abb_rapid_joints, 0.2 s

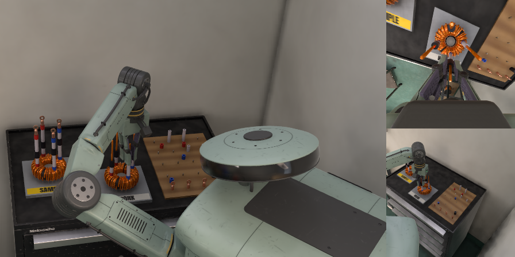R joints -36 116 62 102 -123 -108 -59, 594 -166 128, 0 0 -100, -34 -94 0, 13. Torso joints 619. Base. Camera -288 1022 1244, 41 -72 -56, -83 -56 10
MoveAbsJ [-35.5,116.2,62.2,102.5,-123.2,-108.3,-59.4], vmax, fine, tool0;
g_MoveTo 13.1;
Set_torso [618.7];
Set_base [0.0,0.0,0.0];

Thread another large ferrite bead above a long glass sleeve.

MoveAbsJ [-35.6,116.0,62.4,102.9,-123.0,-108.0,-59.5], vmax, fine, tool0;
g_MoveTo 28.2;
Set_base [0.1,0.2,0.0];
